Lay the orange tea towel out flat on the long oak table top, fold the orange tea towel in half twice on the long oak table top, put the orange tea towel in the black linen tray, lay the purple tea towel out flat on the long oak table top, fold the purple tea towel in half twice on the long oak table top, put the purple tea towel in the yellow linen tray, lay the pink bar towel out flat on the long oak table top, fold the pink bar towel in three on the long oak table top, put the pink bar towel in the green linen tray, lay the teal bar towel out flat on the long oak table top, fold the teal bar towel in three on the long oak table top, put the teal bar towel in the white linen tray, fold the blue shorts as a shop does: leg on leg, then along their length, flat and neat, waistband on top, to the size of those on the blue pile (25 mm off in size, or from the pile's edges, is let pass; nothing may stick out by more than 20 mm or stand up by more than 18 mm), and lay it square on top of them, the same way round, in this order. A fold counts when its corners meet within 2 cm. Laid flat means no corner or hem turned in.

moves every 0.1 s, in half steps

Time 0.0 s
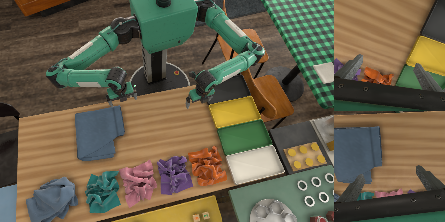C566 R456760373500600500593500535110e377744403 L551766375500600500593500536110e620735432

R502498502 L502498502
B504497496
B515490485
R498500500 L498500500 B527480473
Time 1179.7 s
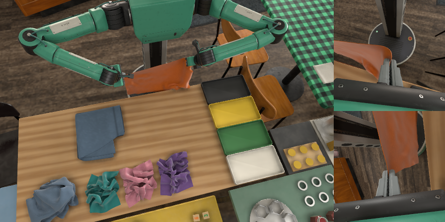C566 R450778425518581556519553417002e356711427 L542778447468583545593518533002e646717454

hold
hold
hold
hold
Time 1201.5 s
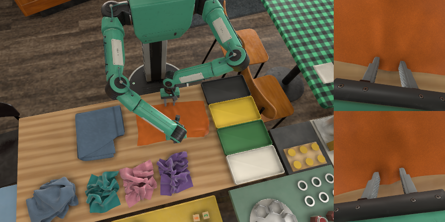C566 R522824349497597526599500511040e452733380 L517824400503597474401500489039e594722413

hold
R498510504500500500497 L500504500500500500497
hold
R498510504500500500497 L500504502500500500497
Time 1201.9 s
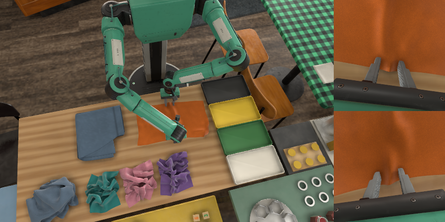C566 R522824349497597525599500511035e451733380 L517824400503596474401500489034e594722413

hold
R498510502500500502497 L500504502500500500497
hold
R498510504502500500497 L502504502500500500497
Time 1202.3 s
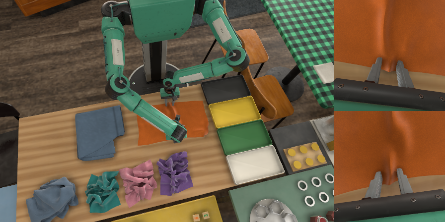C566 R523824349497597525599500511029e452733380 L517824400503596474401500489028e594722413

hold
R498510504500500500497 L500504500502498500497
hold
R498510504500500500497 L500504502500500500497
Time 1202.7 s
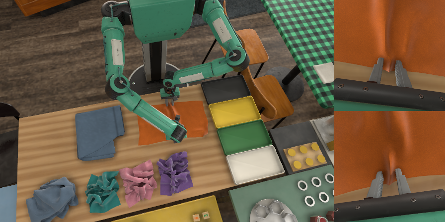C566 R523824349497597525599500511024e452733380 L517824400503597474401500489023e594722413

hold
R498510504500500502497 L500504502500500500497
hold
R498510502502500500497 L502504502500500500497
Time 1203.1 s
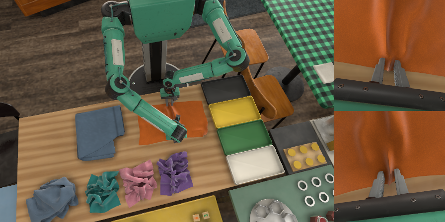C566 R523824349497597525599500511019e452733380 L517824400503596474401500489017e594722413

hold
R496510504500500500497 L500504502500500500497
hold
R498510504500500502497 L500504502500500500497
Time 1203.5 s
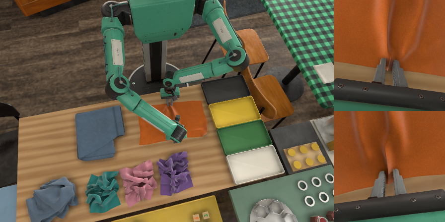C566 R522824349497597525599500511014e451733380 L517824400503596474401500489012e594722413

hold
R498510502500500500497 L500506500502500500497
hold
R498510504500500500497 L500504502500500500497
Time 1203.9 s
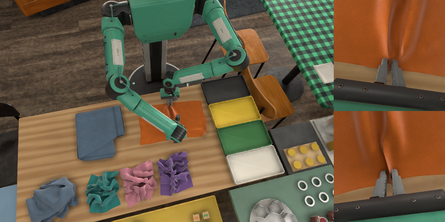C566 R523824349497597525599500511009e452733380 L517824400503597474401500489004e594722413

hold
hold
hold
hold
R498510502502500500497 L502506502500500500497
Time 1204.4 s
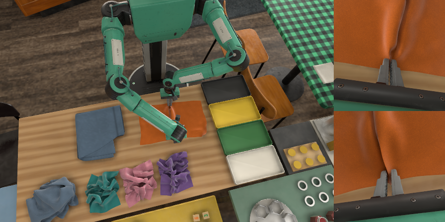C566 R523824349497597525599500511005e452733380 L517824400503596473401500489003e594722413

hold
R498510502500500500497
hold
hold
L502504502502500500504
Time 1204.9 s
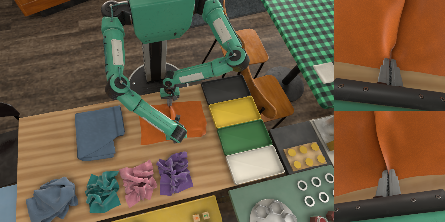C566 R523824349498597526599500511002e452733380 L517824400503596473401500489003e594722413

R496502502 L502496502
R496488502500500502504e502504498 L502482502e500482500
R496472502e498486498 L500468502
R498460502e498476498 L498460502
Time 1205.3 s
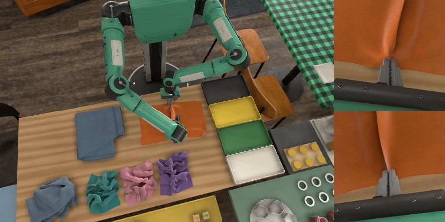C566 R522822349497597526599501510002e451732380 L517821400503597474401500489002e595719413

R500458502e500478498 L498462504
R500460502 L500464504
R498464502 L500464502
R498464500 L498462502
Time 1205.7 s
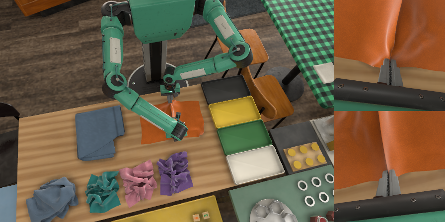C566 R522814349497597526599501511002e449726379 L517813400503596474401500489002e596713414

R500456500 L498458504
R500444502 L500446504
R500438502 L500436502e507454511
R500436502 L500434502
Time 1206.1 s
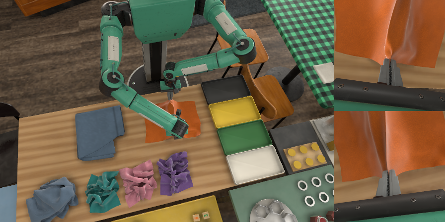C566 R522803348497597525599501510002e447720379 L517802400502596474401500489002e597706416

R500436502e498466502 L500434500
R500434502e500462502 L500434500
R500434500 L500436502
R502434500 L500434500
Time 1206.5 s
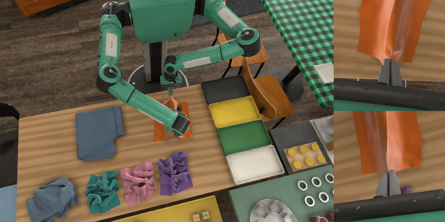C566 R522789348497597526599501511002e445712379 L517788400502597474401500489002e599696419

R502436502 L500434500
R500436502 L502436502
R498434502 L502436504
R500432502 L500436504e507464515
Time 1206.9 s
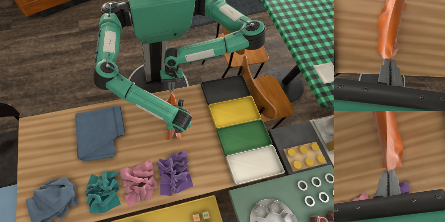C566 R522775348497597526599500510002e444706380 L517774400503596474401500489002e602689422

R493448511500506500500 L501450508500506500500e513472515
R481472528500518502500 L508474519502518502500e528494517
R470492541501526506500 L513494529501526506500e544510520
R467496545503530506500 L515498532501530506500
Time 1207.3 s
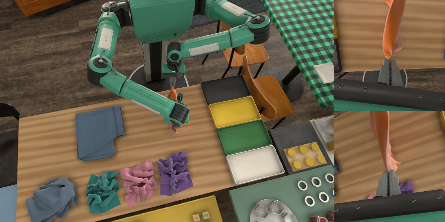C566 R518768353498597526600502499002e438700381 L518767403498597475400498500002e607685426

R465498547503530506500 L517498534501530506500
R463496545501530506500e457482508 L517498534501530506500
R466494543501530506500 L517498534501530506500
R468494543501530506500 L519498532501530506500
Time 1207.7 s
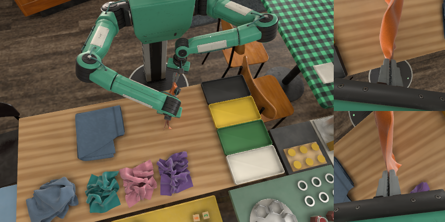C566 R511768362500596527597507477002e427696383 L522767410488597477403493523002e617688431

R466498543501528506500 L519498532501528506500
R466498541501528506500 L517498532501528506500
R466496543503530506500 L517496532501530506500
R468496543503530506500 L517496532501530506500e541516532
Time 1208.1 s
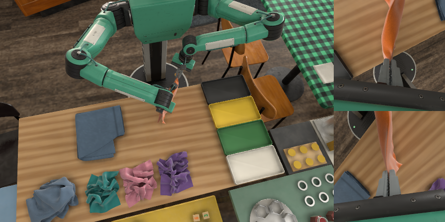C566 R504767371501596528589512457002e417694386 L526767416479596481410489543002e627692437

R469496545503530506500 L515498530503530506500e535516528
R475498552505530507500 L512500521506530505500e528520521
R478502556506530505500 L509502515508530505500e523524516
R480504556508528505500e471494513 L507504513508530505500e521524514
